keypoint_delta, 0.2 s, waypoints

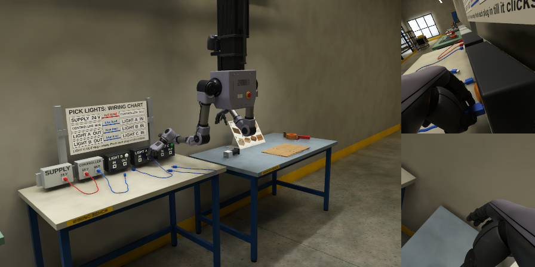R 164 433 2650, 0 100 0, -68 0 74, 96, tips 15 -12 123, 26 105 124, 5 106 125, -16 106 122, -40 102 103. L -387 609 2257, -34 93 11, 61 13 78, 9, tips 14 -35 123, 22 -60 126, 5 -58 126, -12 -41 59, -27 -39 53. Base. Camera 677, -1 19 98, 100 3 0

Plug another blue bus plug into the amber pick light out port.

R500500500t500500500i500500500r500500500 L500498498515503518487497482t502513501i501489499m500487499r500501505l500501505 B500500500
